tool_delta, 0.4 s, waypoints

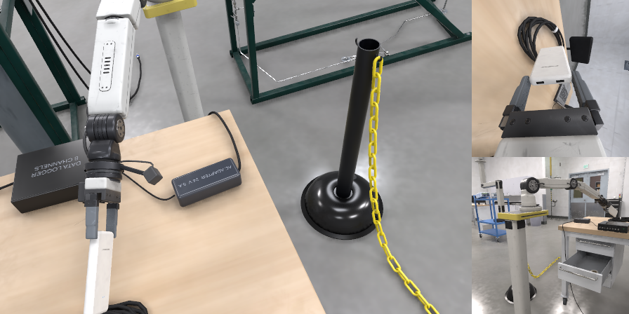R -300 592 357, -3 50 -87, -2 -87 -50, 68. Camera 1084, -8 75 65, 99 10 0

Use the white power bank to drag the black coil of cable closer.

R501482521491500500490
